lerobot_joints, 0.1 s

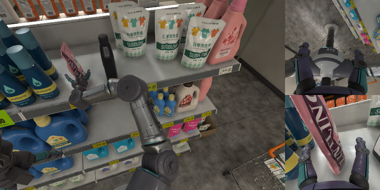R joints 127 39 35 90 27 71 31, 507 -354 529, 75 -66 -8, -66 -74 -10, 83, tips 0 -50 96, 8 50 97, -8 50 97. L joints 146 3 88 68 144 110 -16, 225 -15 649, 0 0 -100, 0 -100 0, 83, tips 0 50 96, 8 -49 97, -8 -49 97. Torso joints 763. Camera 16 -67 977, 30 -55 -78, -88 -47 0
{"right_j1.pos": 126.8, "right_j2.pos": 39.1, "right_j3.pos": 35.5, "right_j4.pos": 89.7, "right_j5.pos": 26.8, "right_j6.pos": 71.0, "right_j7.pos": 31.4, "right_grip.pos": 100, "right_thumb_x.pos": 0.0, "right_thumb_y.pos": -49.6, "right_thumb_z.pos": 96.3, "right_index_x.pos": 7.6, "right_index_y.pos": 49.5, "right_index_z.pos": 97.0, "right_middle_x.pos": -7.6, "right_middle_y.pos": 49.8, "right_middle_z.pos": 96.7, "left_j1.pos": 146.3, "left_j2.pos": 3.5, "left_j3.pos": 88.4, "left_j4.pos": 67.7, "left_j5.pos": 143.6, "left_j6.pos": 110.4, "left_j7.pos": -16.3, "left_grip.pos": 100, "left_thumb_x.pos": 0.0, "left_thumb_y.pos": 50.0, "left_thumb_z.pos": 96.0, "left_index_x.pos": 7.6, "left_index_y.pos": -49.3, "left_index_z.pos": 96.7, "left_middle_x.pos": -7.6, "left_middle_y.pos": -49.3, "left_middle_z.pos": 96.7, "t1.pos": 763.4}

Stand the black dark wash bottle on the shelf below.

{"right_j1.pos": 129.0, "right_j2.pos": 38.7, "right_j3.pos": 35.3, "right_j4.pos": 96.0, "right_j5.pos": 27.5, "right_j6.pos": 77.3, "right_j7.pos": 32.2, "right_grip.pos": 100, "right_thumb_x.pos": 0.0, "right_thumb_y.pos": -49.4, "right_thumb_z.pos": 96.2, "right_index_x.pos": 7.6, "right_index_y.pos": 49.4, "right_index_z.pos": 97.0, "right_middle_x.pos": -7.6, "right_middle_y.pos": 49.7, "right_middle_z.pos": 96.7, "left_j1.pos": 146.3, "left_j2.pos": 3.5, "left_j3.pos": 88.5, "left_j4.pos": 67.7, "left_j5.pos": 143.6, "left_j6.pos": 110.4, "left_j7.pos": -16.3, "left_grip.pos": 100, "left_thumb_x.pos": 0.0, "left_thumb_y.pos": 50.0, "left_thumb_z.pos": 96.0, "left_index_x.pos": 7.6, "left_index_y.pos": -49.3, "left_index_z.pos": 96.7, "left_middle_x.pos": -7.6, "left_middle_y.pos": -49.3, "left_middle_z.pos": 96.7, "t1.pos": 763.4}
